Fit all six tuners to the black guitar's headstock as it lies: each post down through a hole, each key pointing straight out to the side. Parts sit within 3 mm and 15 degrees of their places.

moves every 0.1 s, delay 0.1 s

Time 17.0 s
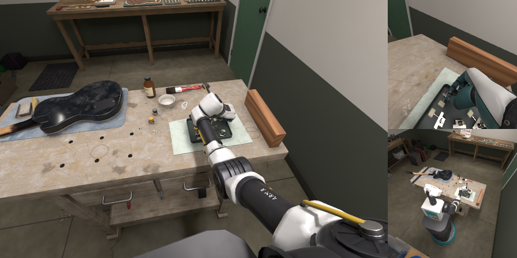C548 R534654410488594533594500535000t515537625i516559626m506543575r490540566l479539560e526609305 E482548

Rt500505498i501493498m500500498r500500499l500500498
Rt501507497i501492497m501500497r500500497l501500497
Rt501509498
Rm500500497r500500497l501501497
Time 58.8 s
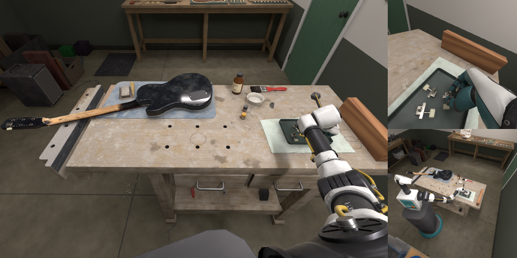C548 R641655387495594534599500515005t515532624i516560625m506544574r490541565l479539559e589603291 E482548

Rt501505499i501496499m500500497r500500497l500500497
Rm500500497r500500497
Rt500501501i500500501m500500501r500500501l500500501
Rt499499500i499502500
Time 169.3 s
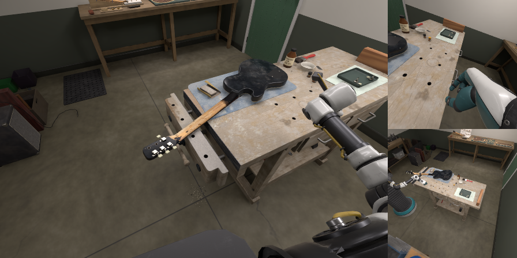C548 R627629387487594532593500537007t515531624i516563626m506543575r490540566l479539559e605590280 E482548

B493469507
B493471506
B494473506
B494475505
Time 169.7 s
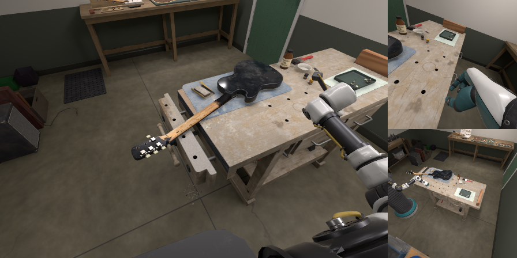C548 R627629387487594532593500537007t515531624i516563626m506543575r490540566l479539559e605590280 E482548

B494477505
B495479505
B496481504
B496483503
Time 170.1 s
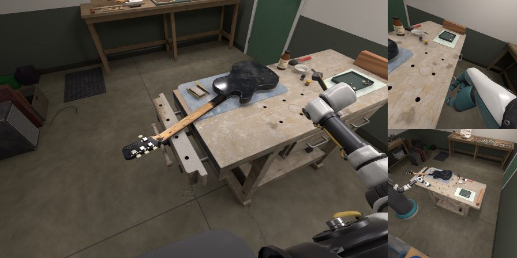C548 R626629387487594532593500537007t515531624i516563626m506543575r490540566l479539559e605590280 E482548

B496485503
B497488503
B498491502
B498493501
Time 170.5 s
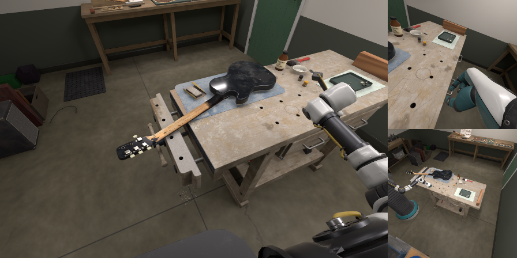C548 R626629387487594532593500537007t515531624i516563626m506543575r490540566l479539559e605590280 E482548

B499495501
hold
B500499500
B500497501
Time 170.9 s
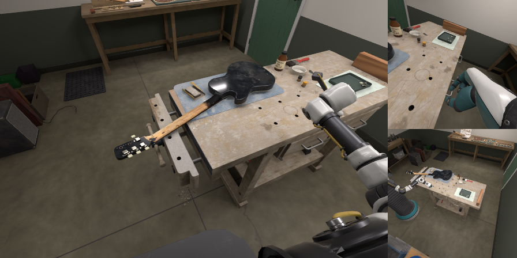C548 R626629387487594532593500537007t515531624i516563626m506543575r490540566l479539559e605590280 E482548

B500494501
B499491502
B499488502
B499486503
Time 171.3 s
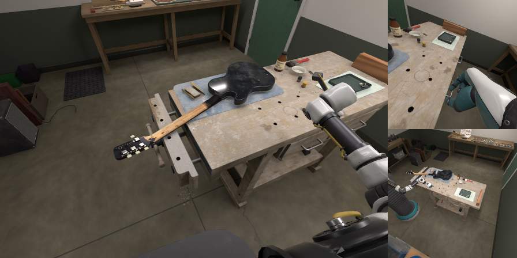C548 R627629387487594532593500537007t515531624i516563626m506543575r490540566l479539559e607591280 E482548

B499483504
B499480504
B498478504
B498475505
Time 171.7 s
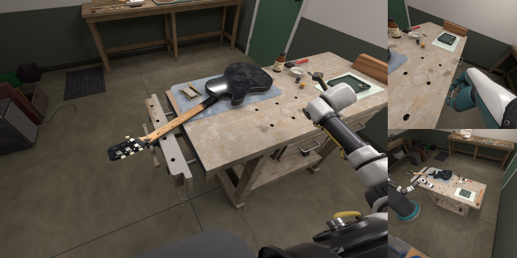C548 R627629387487594532593500537007t515531624i516563626m506543575r490540566l479539559e607591281 E482548

B498473506
B498470506
B498468507
B498466507
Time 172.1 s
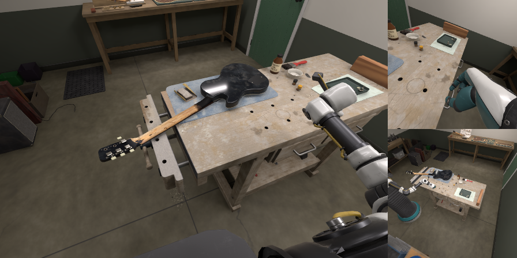C548 R627629387487594532593500537007t515531624i516563626m506543575r490540566l479539559e608591281 E482548

B498464507
B498462508
B497462508
B497460508
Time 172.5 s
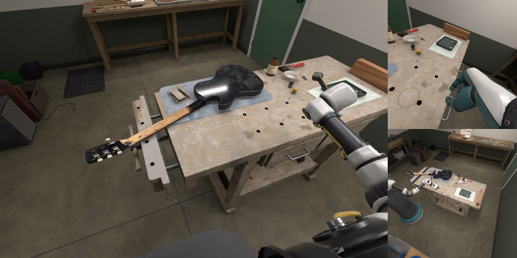C548 R627629387487594532593500537007t515531624i516563626m506543575r490540566l479539559e607591281 E482548

B497457509
B498456509
B498456509
B497455509
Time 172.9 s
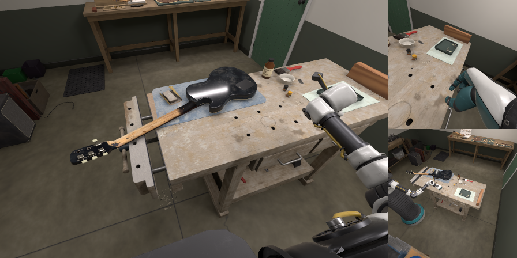C548 R627629387487594532593500537007t515531624i516563626m506543575r490540566l479539559e608591281 E482548

B497455510
B497453510
B497453509
B497453509
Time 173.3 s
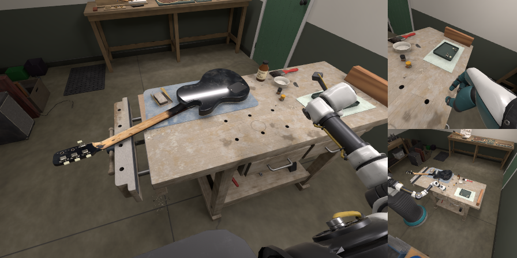C548 R627629387487594532593500537007t515531624i516563626m506543575r490540566l479539559e608591281 E482548

B497454510
B497453510
B497454510
B497455509
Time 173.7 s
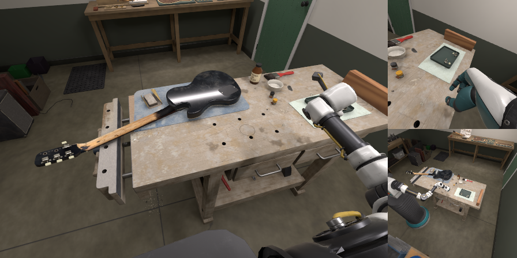C548 R627629387487594532593500537007t515531624i516563626m506543575r490540566l479539559e608591281 E482548

B498456509
B498456509
B497457509
B497458509
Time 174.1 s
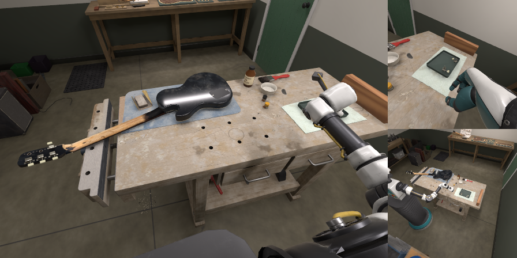C548 R627629387487594532593500537007t515531624i516563626m506543575r490540566l479539559e608590281 E482548

B498459509
B498461508
B497463507
B497464507
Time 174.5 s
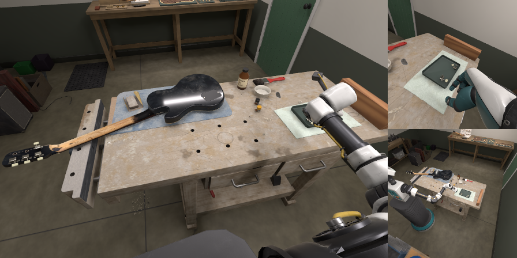C548 R626629387487594532593501537007t515531624i516563626m506543575r490540566l479539559e605590280 E482548

B498466507
B498468507
B498471506
B498473506
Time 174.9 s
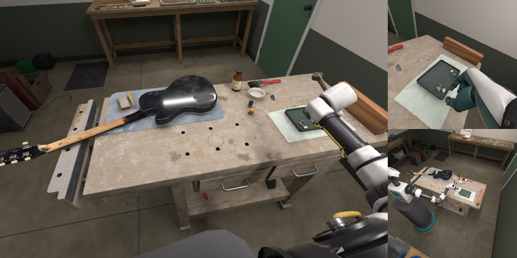C548 R626629387487594532593500537007t515531624i516563626m506543575r490540566l479539559e607590280 E482548

B499476505
B499478504
B498480504
B498483504
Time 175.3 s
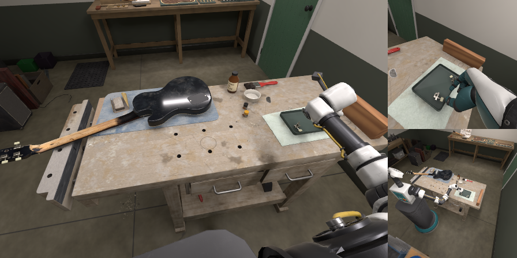C548 R626629387487594532593500537007t515531624i516563626m506543575r490540566l479539559e606590280 E482548

B499485503
B500488502
B500491502
B500494501
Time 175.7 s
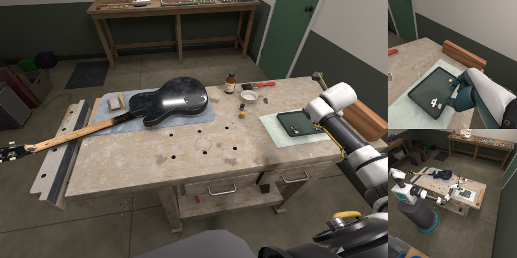C548 R626629387487594532593501537007t515531624i516563626m506543575r490540566l479539559e605590280 E482548

hold
hold
hold
R495518498
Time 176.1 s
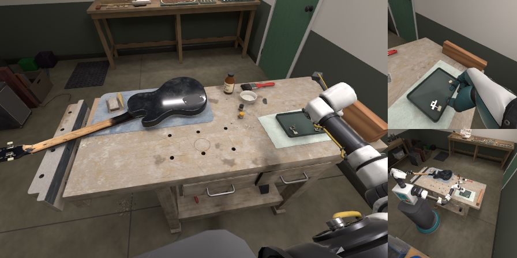C548 R626629387487594532593500537007t515531624i516563626m506543575r490540566l479539559e605590280 E482548

R492538498
R490544498500501500500
R491533499
R494518499
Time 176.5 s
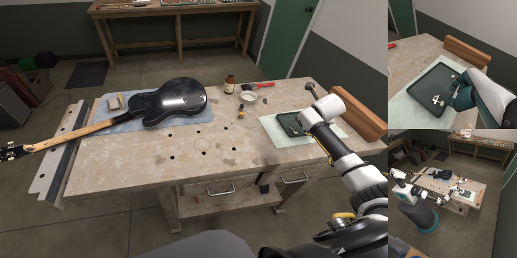C548 R624642386487594532593501536007t515531625i516563626m506543575r490540566l479539559e598601280 E482548

R497505499500500499500
hold
hold
hold
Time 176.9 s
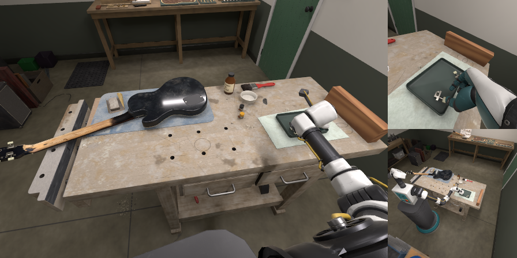C548 R623646386488594532593500536007t515531625i516563626m506543575r490540566l479539559e597602280 E482548

R496504507
R493510515
R491514516
R492513513
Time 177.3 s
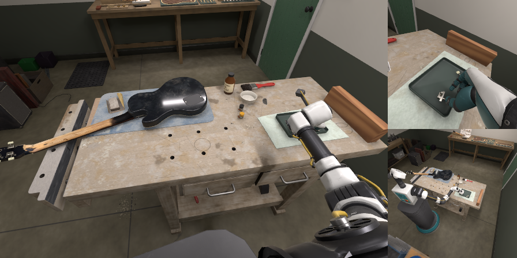C548 R621650391487594532593500536007t515531625i516563626m506543575r490540566l479539559e590606286 E482548

R495512507
R497510504501501500500t500502500i500498500
R499507501
R499503501
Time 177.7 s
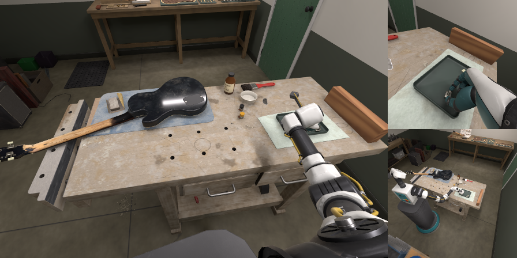C548 R620655394488594532593500536005t515532625i516562626m506543575r490540566l479539559e585608289 E482548

hold
hold
hold
Rt500505500i500494500
hold
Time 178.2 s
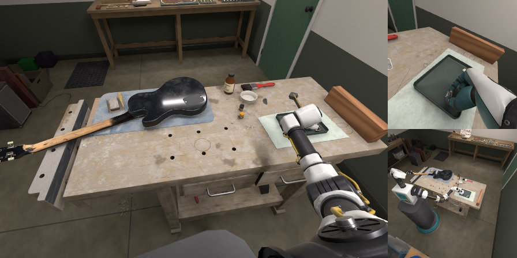C548 R620655394488594532593500536004t515533625i516561626m506543575r490540566l479539559e584608289 E482548

Rt500505500i501494500
Rt500502499
Rt500506498i501493498m500500498r500500499l500500499
Rt501508497i501491496m500500497r500500497l501500497
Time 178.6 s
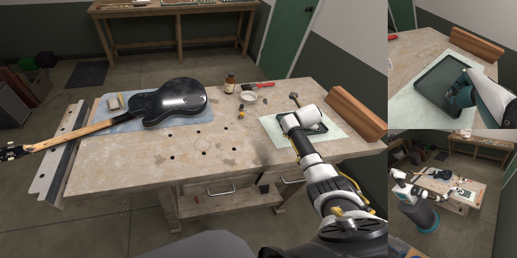C548 R620655394488594532593500536000t515536625i516557627m506543575r490540566l479539559e584608289 E482548

Rt501509498i501491497m500500497
Rm500500497r500500497l501501497
Rm500500497r500500497l500500498
Rt501506498i501493498m500500497r500500497l500500498
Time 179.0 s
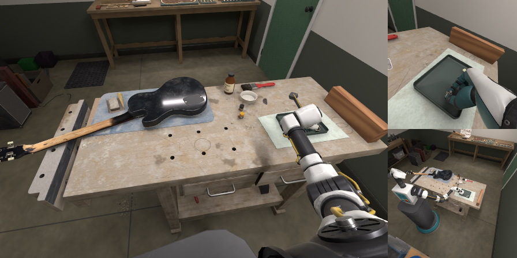C548 R620655394488594532593500536000t515536625i516556626m506543571r490540562l479540556e584608289 E482548

Ri501494498m500500497r500501498l500501499
R499496499m500501498
R498487499
R496476499499499499500
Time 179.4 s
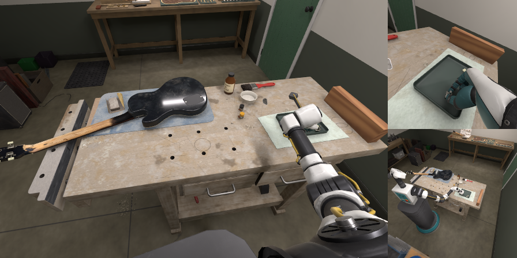C548 R620655394488594532593500536000t515536625i516556626m506544568r490541560l479540554e584608289 E482548

R491467498498497497500
R486464498496495495500
R480468497492491490500
R474474498488487485500
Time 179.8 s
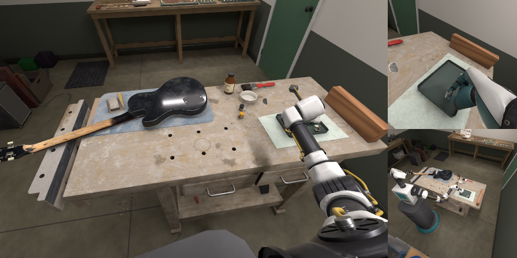C548 R616643393491596528591496540000t515536625i516556626m506544567r490541560l479541554e586606289 E482548

R466480498486484482500
R461485498485483480500t501507498i501493498
R456491497484482479500t501508498i501492498r499501500
R453496497484482480500i501491497m500500499r499501499l500500499
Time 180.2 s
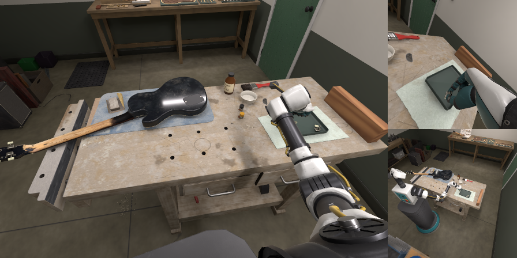C548 R604636392513599509577484561000t515536625i516556626m506544567r490541560l479541554e574611294 E482548

R451501496484482480500t501509498m500500498r500501498
R451505495485483480500t501506498i501493498
R452510495485483480500i501495498m500499500r500501500
R453515495485482480500m500500501r500500501l500500501
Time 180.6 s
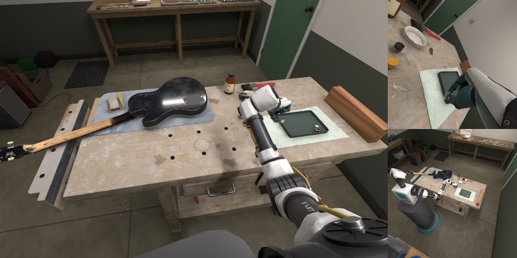C548 R587636390537593495557481580000t515536625i516556626m507544566r490542558l479541553e559616295 E482548

R456521495484482479500m500500502
R459525495485483480500r500499501
R467525495486484482500
R475524494488485484500
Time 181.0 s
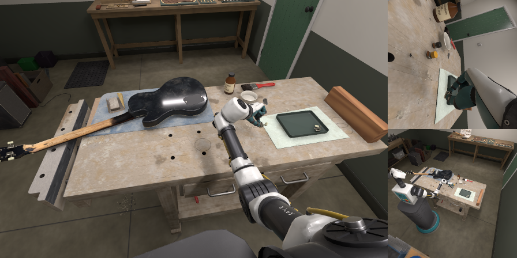C548 R569646388567574489528490596000t516537624i516556626m507544567r490541560l478541554e539621292 E482548

R482521495490488487500
R486518497492491490500
R490516499496495494500
R493517499
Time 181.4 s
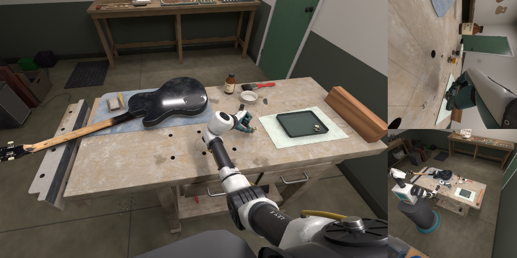C548 R563653387579560491512499599000t516537624i516556626m507544568r490541560l478541554e535622290 E482548

R496515498
R498510498t500504499i501495499
R499505498t500501500i500498500
Rt500499500i500501500
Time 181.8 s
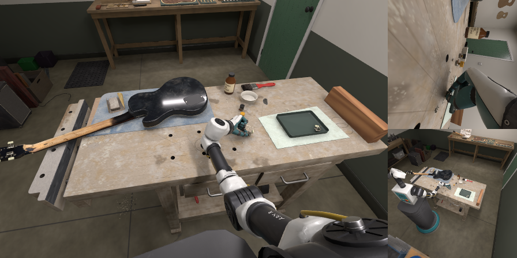C548 R561660387581558492510500599000t516536624i516557626m507544568r490541560l478541554e534622290 E482548

R500499499t500497500i499503500
Rt500495499i499505499
Rt500493500i499507499m500500502r500500502l500500502
Rt500496500m500499504r500498503
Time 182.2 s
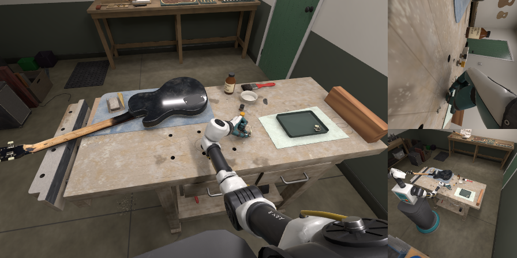C548 R561660387581559492510500599005t515532624i516560626m507544568r490541560l478541554e534622290 E482548

Ri500503500m500499505r500498503l500500503
R500496499t500495500i500506500r500499503
R500491499500500502500t500494500i500506500m500500502
R501486498500500506500l500500501
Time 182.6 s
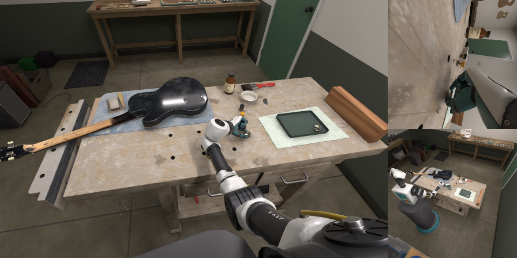C548 R561660387581559492510500599010t515529624i515565625m507543573r490539563l478540557e534622290 E482548

R504483498502500513500m500500501r500501502l501499502
R506484497502500520500
R508485498503500526500
R510486499503501529500
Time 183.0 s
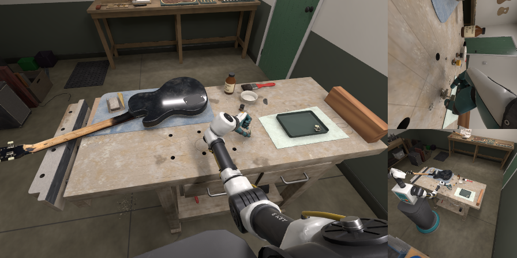C548 R563655387566575493510500599018t515524624i515570625m507543574r490540566l479540559e541624288 E482548

R511487499503500530500
R511489498503500530500
R512492497503500531500
R513494497503500531500
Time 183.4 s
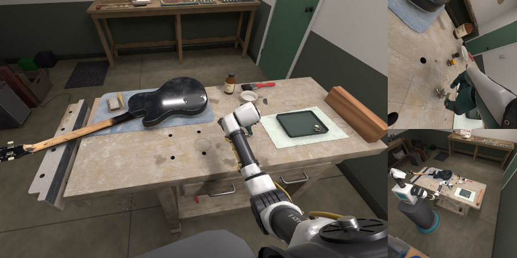C548 R566652387530595497510500599018t515524624i515570625m507543574r490540566l479540560e560622286 E482548

R514496497503500531500
R514498497503500532500
R513501497503500532500
R512502497503500531500
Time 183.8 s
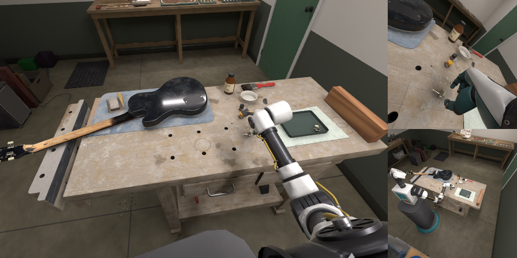C548 R569651387492600500510500600018t515524624i515570625m507543574r490540566l479540560e578616283 E482548

R512504498503501531500
R511505499503501530500
R510506499503501528500
R508507499503501526500
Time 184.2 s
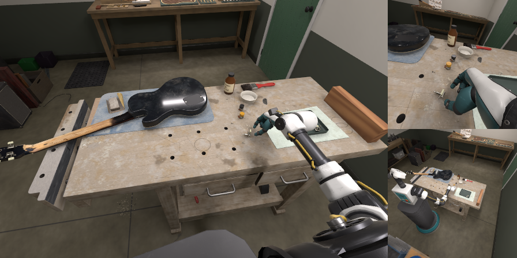C548 R572653386447585504509501600018t515524624i515570625m507543574r490540566l479540560e596604279 E482548

R505506499503501522500
R503504500503501518500
R500502500501501511500
hold
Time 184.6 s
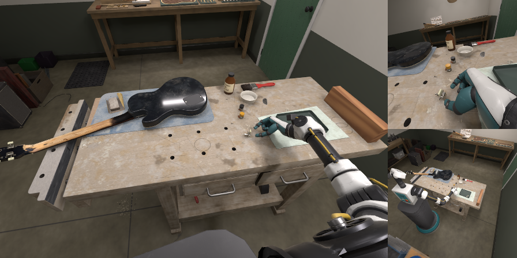C548 R574655386425566508510500599018t515524624i515570625m507543574r490540566l479540560e596602281 E482548

hold
hold
R495502498500501500500
R490505498
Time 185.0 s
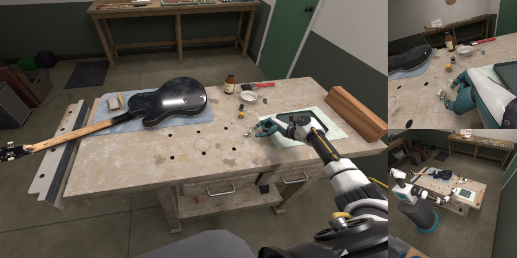C548 R573655386424564508511500599018t515524624i515570625m507543574r490540566l479540560e596603281 E482548

R487508498500501500500
R488508499
R490508500
R492505500
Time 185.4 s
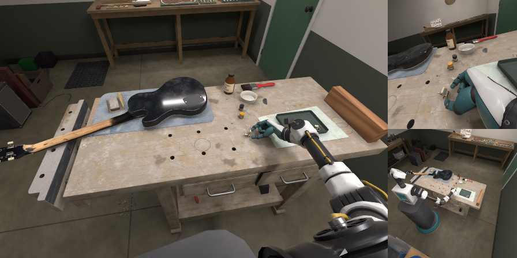C548 R569659386424564509512500599018t515524624i515570625m507543574r490540566l479540560e593606281 E482548

R494502500
R496500500
hold
Rl500499500
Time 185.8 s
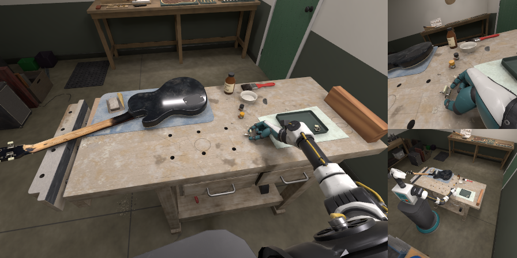C548 R567661386424564509512500599018t515524624i515570625m507543574r490540566l479540560e592607281 E482548

hold
Rt500505500i500496500
hold
Rt500505500i500496500
Rt500504500i500495500
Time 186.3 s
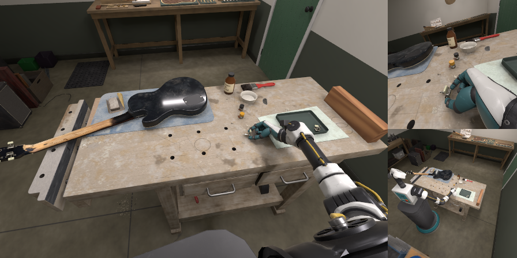C548 R567661386424564509512500599011t515528624i515566625m507543574r490540566l479539560e592607281 E482548

Rt500504500
Rt500504500i500495500
Rt500502499i500497499
Rt500508497i501491497m500500498r500500498l500501499
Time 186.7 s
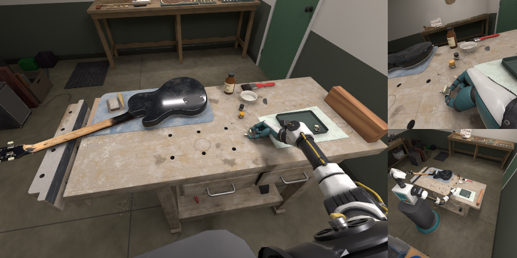C548 R567661386424564509512500599008t515530625i515563626m507543574r490540566l479539560e592607281 E482548

Rt501512496i502488496m500500497r500500497l501500497
Rm500500497l501500497
Rm500500497r500500497l501500497
Rm500500497r500500497l500500497
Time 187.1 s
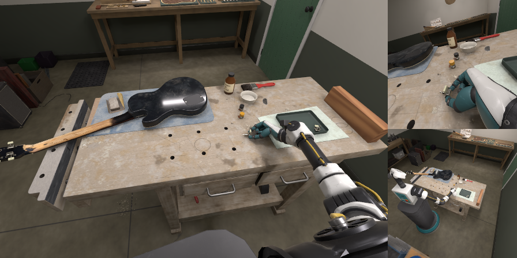C548 R567661386424564509512500599007t515531624i516562625m507543571r490540563l480539556e592607281 E482548

Rm500500497r500500497
Rm500500497r500500497l500500498
Rt501506498i501494498m500500497r500500497l500501498
R499496499m500500497
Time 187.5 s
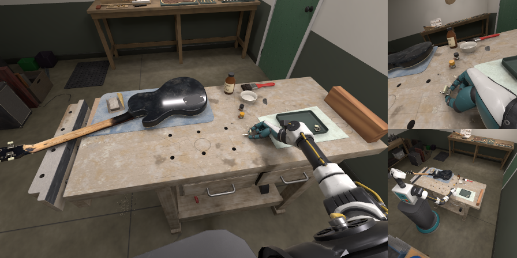C548 R567661386424564509512500599007t515531624i516562625m507544567r491540559l479539553e592607281 E482548

R499486498m500500497r499501498l500501499
R499474498m500501498l500501499
R499463497500500498500
R498458495498500495500t501508498i501492498r500502499l500501499
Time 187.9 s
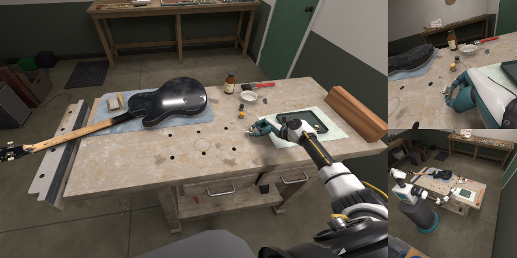C548 R567652386424565509512500599008t515531624i516563625m507544564r490541557l479541552e597604278 E482548

R496459496494501488500t501509498i501491498m500501499
R493464498491502482500t501511497i502489497
R492468499489503477500t501513497i502487496r500501499
R493470498488503474500t501514496i502486495
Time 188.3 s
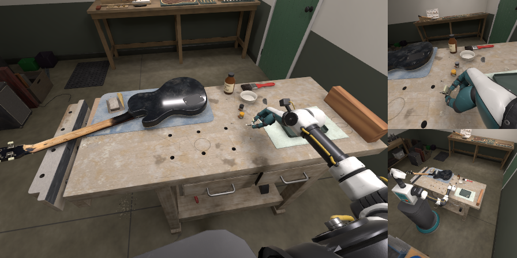C548 R566638385442581502515508599007t516531624i516562625m507545563r490542556l478541551e600599278 E482548

R493474498487503473500t501516495i502484494
R493477499486504472500
R492481499486504472500
R491484498486503472500
